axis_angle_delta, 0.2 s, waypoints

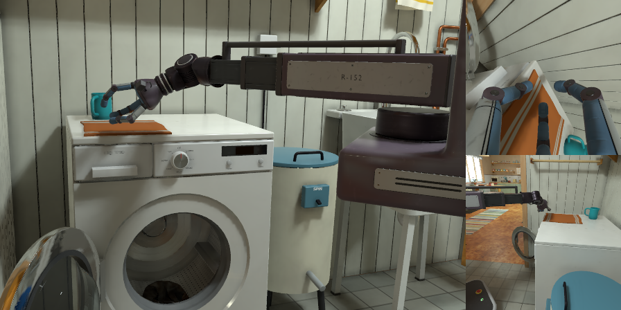R 831 -64 914, 75 45 -49, 66 -47 59, 41, tips 0 -28 146, 25 14 146, -24 14 147. Camera -2 979 1052, 40 -90 -19, -91 -41 3

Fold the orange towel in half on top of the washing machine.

position: 4.5 1.8 -2.0; rotation: 0.22 0.78 -0.58 9.3; gripper: 4.1; thumb: 0.0 0.0 0.0; index: 0.0 0.0 0.0; middle: -0.1 0.1 0.0
